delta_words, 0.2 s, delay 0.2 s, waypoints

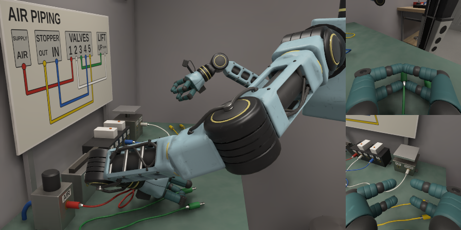R 2 228 1154, -80 57 -18, -23 0 97, 22, tips 19 -19 109, 19 19 109, -19 19 109, -19 -19 109. L 34 351 671, 80 41 44, 49 0 -87, 0, tips 19 4 110, 19 -6 110, -19 -8 110, -19 11 110. Base. Camera 380, 0 25 97, 100 0 0

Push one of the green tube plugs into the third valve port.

R right 0 cw 1 close 1t500500500i500499500m500500500r500499500 L right 6 up 54 away 60 tipaway 1 ccw 23 tipright 1t500491493i500515488m500514489r500485489 B500500500
